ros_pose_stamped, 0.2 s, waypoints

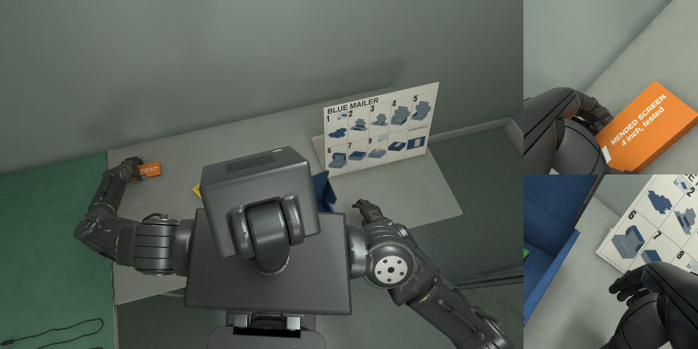R 275 -301 882, 7 10 -99, 97 21 9, 76, tips 13 -5 105, 18 84 105, 4 84 105, -10 84 102, -23 83 88. L 459 539 814, 1 0 -100, -98 -19 -1, 54, tips 14 -8 104, 17 -74 106, 3 -74 105, -11 -74 102, -23 -71 92. Base. Camera -35 -9 1947, 40 5 -92, 4 -100 -3
right_pose: {position: {x: 0.2746, y: -0.3008, z: 0.8825}, orientation: {x: -0.627, y: -0.777, z: -0.062, w: 0.005}}
right_gripper: {position: 0.0763}
right_thumb: {thumb_x: 0.0129, thumb_y: -0.0049, thumb_z: 0.1048}
right_index: {index_x: 0.0182, index_y: 0.0840, index_z: 0.1050}
right_middle: {middle_x: 0.0036, middle_y: 0.0840, middle_z: 0.1054}
right_ring: {ring_x: -0.0105, ring_y: 0.0838, ring_z: 0.1024}
right_little: {little_x: -0.0233, little_y: 0.0834, little_z: 0.0882}
left_pose: {position: {x: 0.4595, y: 0.5389, z: 0.8139}, orientation: {x: -0.772, y: 0.636, z: -0.005, w: 0.005}}
left_gripper: {position: 0.0537}
left_thumb: {thumb_x: 0.0135, thumb_y: -0.0080, thumb_z: 0.1044}
left_index: {index_x: 0.0173, index_y: -0.0744, index_z: 0.1055}
left_middle: {middle_x: 0.0032, middle_y: -0.0743, middle_z: 0.1052}
left_ring: {ring_x: -0.0110, ring_y: -0.0741, ring_z: 0.1019}
left_little: {little_x: -0.0229, little_y: -0.0715, little_z: 0.0917}
base: {forward: 0.0000, left: 0.0000, turn_left: 0.000}

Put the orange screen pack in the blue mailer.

right_pose: {position: {x: 0.2744, y: -0.3007, z: 0.8826}, orientation: {x: -0.627, y: -0.777, z: -0.062, w: 0.005}}
right_gripper: {position: 0.0760}
right_thumb: {thumb_x: 0.0128, thumb_y: -0.0049, thumb_z: 0.1048}
right_index: {index_x: 0.0182, index_y: 0.0843, index_z: 0.1051}
right_middle: {middle_x: 0.0028, middle_y: 0.0837, middle_z: 0.1055}
right_ring: {ring_x: -0.0104, ring_y: 0.0835, ring_z: 0.1024}
right_little: {little_x: -0.0232, little_y: 0.0831, little_z: 0.0886}
left_pose: {position: {x: 0.4598, y: 0.5389, z: 0.8405}, orientation: {x: -0.772, y: 0.636, z: -0.005, w: 0.006}}
left_gripper: {position: 0.0385}
left_thumb: {thumb_x: 0.0150, thumb_y: -0.0378, thumb_z: 0.0983}
left_index: {index_x: 0.0172, index_y: -0.0569, index_z: 0.1045}
left_middle: {middle_x: 0.0033, middle_y: -0.0633, middle_z: 0.1043}
left_ring: {ring_x: -0.0104, ring_y: -0.0692, ring_z: 0.1019}
left_little: {little_x: -0.0229, little_y: -0.0699, little_z: 0.0917}
